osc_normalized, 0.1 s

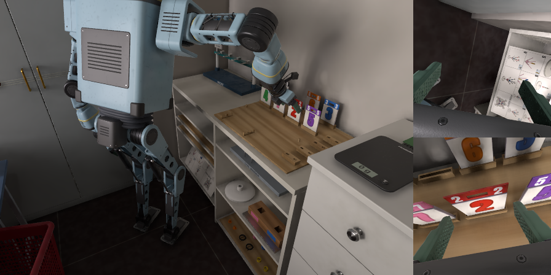R 258 -641 876, 54 -36 -76, -56 -83 0, 85. L 132 298 441, 55 -22 -80, 66 -48 58, 110. Base. Camera -882 -819 1435, 74 39 -55, 45 -89 -3

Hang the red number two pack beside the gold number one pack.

[0.012, -0.015, -0.027, 0.000, 0.000, 0.000, -0.54, 0.000, 0.000, 0.000, 0.000, 0.000, 0.000, -1.00, 0.000, 0.000, 0.000]
